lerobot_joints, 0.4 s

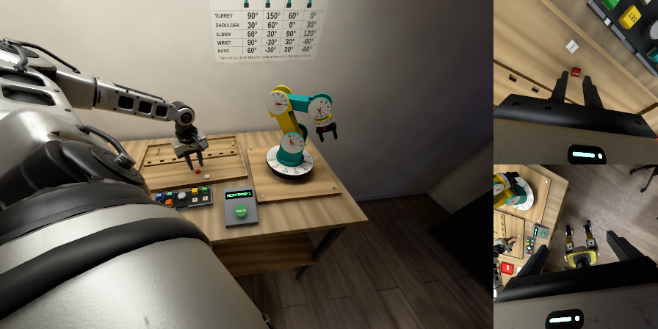R joints 156 -5 -140 47 -12 111 -146, 401 -41 536, 0 0 -100, 0 -100 0, 110. L joints 23 103 -54 103 96 -58 -97, 288 523 50, 0 0 -100, -98 18 0, 28. Torso joints 465. Base. Head 45 43. Camera 98 58 483, 52 52 -68, 71 -71 0
{"right_j1.pos": 156.4, "right_j2.pos": -4.9, "right_j3.pos": -140.4, "right_j4.pos": 47.2, "right_j5.pos": -12.0, "right_j6.pos": 110.9, "right_j7.pos": -145.9, "right_grip.pos": 100, "left_j1.pos": 23.1, "left_j2.pos": 102.6, "left_j3.pos": -54.0, "left_j4.pos": 102.8, "left_j5.pos": 96.0, "left_j6.pos": -58.3, "left_j7.pos": -97.4, "left_grip.pos": 26, "t1.pos": 464.8, "forward.pos": 0.0, "left.pos": 0.0, "turn_left.pos": 0.0, "pan.pos": 44.9, "tilt.pos": 43.0}

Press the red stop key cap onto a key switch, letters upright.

{"right_j1.pos": 156.4, "right_j2.pos": -4.9, "right_j3.pos": -140.4, "right_j4.pos": 47.0, "right_j5.pos": -12.0, "right_j6.pos": 111.0, "right_j7.pos": -145.9, "right_grip.pos": 100, "left_j1.pos": 21.9, "left_j2.pos": 99.9, "left_j3.pos": -55.2, "left_j4.pos": 101.2, "left_j5.pos": 93.8, "left_j6.pos": -56.1, "left_j7.pos": -97.2, "left_grip.pos": 26, "t1.pos": 464.5, "forward.pos": -0.1, "left.pos": 0.0, "turn_left.pos": 0.0, "pan.pos": 44.9, "tilt.pos": 43.0}
